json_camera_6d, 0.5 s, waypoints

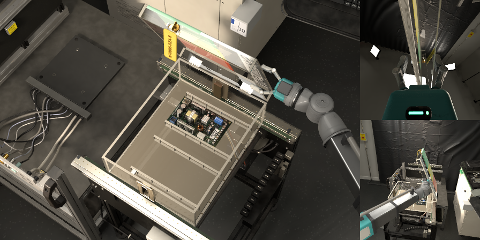R 226 -124 1599, -83 -47 29, -50 87 -2, 51. Camera 2530, -3 -48 -88
{"arm": {"position": [0.226, -0.124, 1.599], "rotation": [0.244, 0.157, 0.957, -0.496, 0.868, -0.016], "gripper": 0.051}}

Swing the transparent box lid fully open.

{"arm": {"position": [0.277, -0.191, 1.634], "rotation": [0.058, 0.451, 0.890, -0.553, 0.757, -0.348], "gripper": 0.050}}
